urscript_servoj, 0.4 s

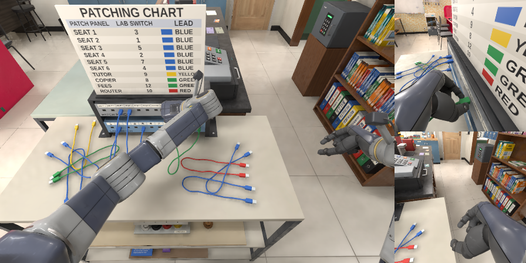R joints 77 35 -40 113 47 -91 32, 458 -372 1058, 28 45 -85, 85 -53 0, 15, tips 15 25 124, 15 68 125, 6 43 74, -10 40 66, -22 39 59. L joints -10 61 -48 48 -14 -100 138, 681 93 998, 61 6 -79, 2 -100 -6, 2, tips 18 -35 125, 16 -60 126, 7 -45 63, -10 -43 56, -22 -42 51. Torso joints 633. Base. Head 0 47. Camera 114 -2 1494, 68 0 -73, 0 -100 0
servoj([1.3365, 0.6036, -0.7019, 1.9772, 0.8199, -1.5800, 0.5645]) # right
rq_move(215) # right
set_thumb([0.015, 0.025, 0.124]) # right
set_index([0.015, 0.068, 0.125]) # right
set_middle([0.006, 0.043, 0.074]) # right
set_ring([-0.010, 0.040, 0.066]) # right
set_little([-0.022, 0.039, 0.059]) # right
servoj([-0.1684, 1.0657, -0.8349, 0.8415, -0.2381, -1.7398, 2.4160]) # left
rq_move(249) # left
set_thumb([0.018, -0.035, 0.125]) # left
set_index([0.016, -0.060, 0.126]) # left
set_middle([0.007, -0.045, 0.063]) # left
set_ring([-0.010, -0.043, 0.056]) # left
set_little([-0.022, -0.042, 0.051]) # left
set_torso([0.633])
set_base([0.000, 0.000, 0.0000])
set_head([-0.0006, 0.8204])

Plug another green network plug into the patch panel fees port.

servoj([1.3353, 0.6041, -0.7024, 1.9758, 0.8191, -1.5791, 0.5649]) # right
set_thumb([0.016, 0.025, 0.124]) # right
set_index([0.015, 0.067, 0.125]) # right
set_little([-0.021, 0.039, 0.059]) # right
servoj([-0.1685, 1.0654, -0.8342, 0.8418, -0.2373, -1.7429, 2.4167]) # left
rq_move(222) # left
set_thumb([0.017, -0.027, 0.124]) # left
set_index([0.015, -0.068, 0.126]) # left
set_middle([0.007, -0.044, 0.068]) # left
set_ring([-0.010, -0.041, 0.060]) # left
set_little([-0.022, -0.041, 0.055]) # left
set_head([-0.0035, 0.8187])
